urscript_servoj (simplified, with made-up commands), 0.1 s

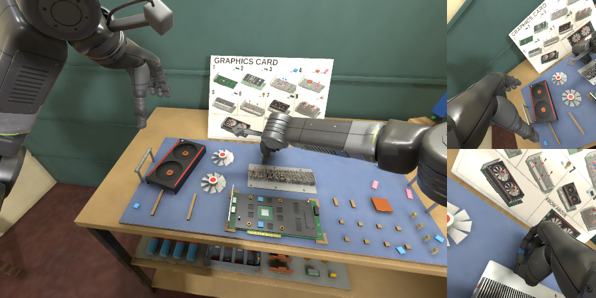R joints 102 12 -115 69 64 -53 75, 663 -45 16, 0 0 -100, 100 -4 0, 2, tips 18 34 106, 19 59 108, 7 43 67, -10 41 59, -21 39 53. L joints 92 41 -41 111 65 -115 51, 488 210 303, 0 0 -100, -100 0 0, 96, tips 15 12 123, 21 -106 124, 4 -106 125, -13 -107 122, -28 -104 102. Torso joints 206. Base. Camera 147 14 516, 73 12 -68, 14 -99 -2
right: servoj([1.7753, 0.2117, -2.0045, 1.2074, 1.1245, -0.9311, 1.3173])
right: rq_move(249)
right: set_thumb([0.018, 0.034, 0.106])
right: set_index([0.019, 0.059, 0.108])
right: set_middle([0.007, 0.043, 0.067])
right: set_ring([-0.010, 0.041, 0.059])
right: set_little([-0.021, 0.039, 0.053])
left: servoj([1.6024, 0.7141, -0.7213, 1.9435, 1.1327, -2.0120, 0.8913])
left: rq_move(0)
left: set_thumb([0.015, 0.012, 0.123])
left: set_index([0.021, -0.106, 0.124])
left: set_middle([0.004, -0.106, 0.125])
left: set_ring([-0.013, -0.107, 0.122])
left: set_little([-0.028, -0.104, 0.102])
set_torso([0.206])
set_base([0.000, 0.000, 0.0000])

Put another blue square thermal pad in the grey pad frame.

right: servoj([1.7753, 0.2113, -2.0042, 1.2065, 1.1250, -0.9312, 1.3171])
right: rq_move(255)
right: set_thumb([0.018, 0.039, 0.104])
right: set_index([0.019, 0.054, 0.105])
right: set_middle([0.007, 0.043, 0.064])
right: set_ring([-0.010, 0.042, 0.057])
right: set_little([-0.021, 0.040, 0.052])
set_base([0.000, 0.000, 0.0001])
